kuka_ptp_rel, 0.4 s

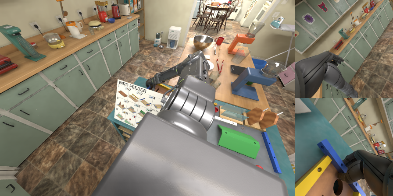R joints 11 84 -58 77 29 -7 53, 383 -618 31, -1 -23 -97, 100 -9 2, 11, tips 12 27 104, 20 50 105, 4 50 105, -9 36 47, -18 35 43. L joints 92 62 -96 125 43 -56 64, 532 171 312, 25 -7 -97, -93 25 -26, 81, tips 13 10 103, 18 -89 104, 3 -90 105, -11 -90 102, -24 -88 86. Torso joints 873. Base. Head -60 52. Camera 91 -66 676, 31 -53 -79, -87 -50 0

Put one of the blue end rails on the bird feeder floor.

R: PTP_REL {A1 0.04, A2 -0.01, A3 -0.02, A4 -0.01, A5 0.04, A6 -0.01, A7 -0.05}
R: GRIP(16.0)
R: SET_thumb({thumb_x -1.2, thumb_y -11.5, thumb_z 2.9})
R: SET_index({index_x 1.3, index_y 7.4, index_z 2.4})
R: SET_middle({middle_x 0.0, middle_y 7.2, middle_z 2.4})
